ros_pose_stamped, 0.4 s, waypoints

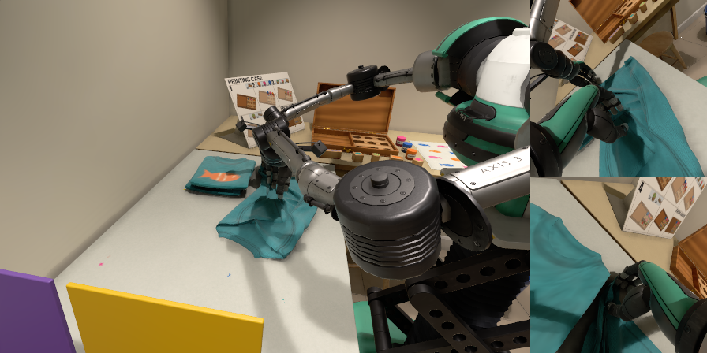R 548 -285 17, -1 5 -100, 26 -96 -5, 39, tips 16 20 124, 21 74 125, 4 74 125, -13 73 121, -27 76 110. L 458 -72 60, -1 -1 -100, 4 100 -1, 26, tips 15 -26 124, 21 -67 125, 4 -67 125, -13 -68 122, -28 -70 109. Base. Camera 382 564 438, 17 -87 -47, -98 -22 5
right_pose: {position: {x: 0.5484, y: -0.2846, z: 0.0171}, orientation: {x: -0.991, y: -0.133, z: 0.002, w: 0.025}}
right_gripper: {position: 0.0388}
right_thumb: {thumb_x: 0.0157, thumb_y: 0.0202, thumb_z: 0.1242}
right_index: {index_x: 0.0208, index_y: 0.0737, index_z: 0.1253}
right_middle: {middle_x: 0.0041, middle_y: 0.0743, middle_z: 0.1252}
right_ring: {ring_x: -0.0126, ring_y: 0.0725, ring_z: 0.1214}
right_little: {little_x: -0.0272, little_y: 0.0757, little_z: 0.1097}
left_pose: {position: {x: 0.4578, y: -0.0721, z: 0.0598}, orientation: {x: -0.022, y: -1.000, z: 0.003, w: 0.003}}
left_gripper: {position: 0.0263}
left_thumb: {thumb_x: 0.0148, thumb_y: -0.0260, thumb_z: 0.1238}
left_index: {index_x: 0.0209, index_y: -0.0672, index_z: 0.1253}
left_middle: {middle_x: 0.0037, middle_y: -0.0674, middle_z: 0.1250}
left_ring: {ring_x: -0.0127, ring_y: -0.0679, ring_z: 0.1220}
left_little: {little_x: -0.0275, little_y: -0.0697, little_z: 0.1094}
base: {forward: 0.0000, left: 0.0000, turn_left: 0.000}

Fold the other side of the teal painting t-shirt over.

right_pose: {position: {x: 0.5482, y: -0.2845, z: 0.0137}, orientation: {x: -0.991, y: -0.134, z: 0.004, w: 0.027}}
right_gripper: {position: 0.0300}
right_thumb: {thumb_x: 0.0157, thumb_y: 0.0262, thumb_z: 0.1232}
right_index: {index_x: 0.0208, index_y: 0.0692, index_z: 0.1251}
right_middle: {middle_x: 0.0041, middle_y: 0.0717, middle_z: 0.1252}
right_ring: {ring_x: -0.0126, ring_y: 0.0662, ring_z: 0.1213}
right_little: {little_x: -0.0272, little_y: 0.0684, little_z: 0.1097}
left_pose: {position: {x: 0.4976, y: -0.0271, z: 0.0624}, orientation: {x: -0.083, y: -0.996, z: 0.013, w: 0.003}}
left_thumb: {thumb_x: 0.0149, thumb_y: -0.0258, thumb_z: 0.1239}
left_index: {index_x: 0.0209, index_y: -0.0673, index_z: 0.1253}
left_middle: {middle_x: 0.0037, middle_y: -0.0672, middle_z: 0.1257}
left_ring: {ring_x: -0.0127, ring_y: -0.0680, ring_z: 0.1219}
left_little: {little_x: -0.0275, little_y: -0.0698, little_z: 0.1094}
base: {forward: 0.0001, left: 0.0000, turn_left: 0.000}
